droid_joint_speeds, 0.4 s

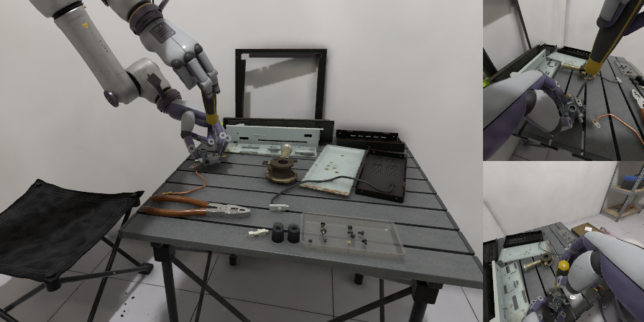R joints -30 89 48 118 -79 -2, 578 20 188, 52 -8 -85, -27 -96 -7, 18, tips 13 33 136, 24 68 138, 6 68 137, -11 28 71. L joints 17 95 62 -112 -35 83, 602 62 23, -30 -55 -78, -88 48 1, 30, tips 17 -29 136, 24 -73 137, 6 -79 137, -11 -28 70. Camera 145 -487 320, 66 63 -40, 69 -72 -1

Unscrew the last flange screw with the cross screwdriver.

[0.01, 0.03, -0.02, 0.00, 0.01, 0.00, 0.97, 0.000, 0.000, 0.000, 0.000, 0.000, 0.000, 0.000, 0.000, 0.000, 0.000, 0.000, 0.000, 0.00, 0.00, 0.00, 0.00, 0.00, 0.00, 0.86, 0.001, -0.004, -0.002, 0.000, 0.000, 0.000, 0.000, 0.003, 0.000, 0.000, 0.000, 0.000]
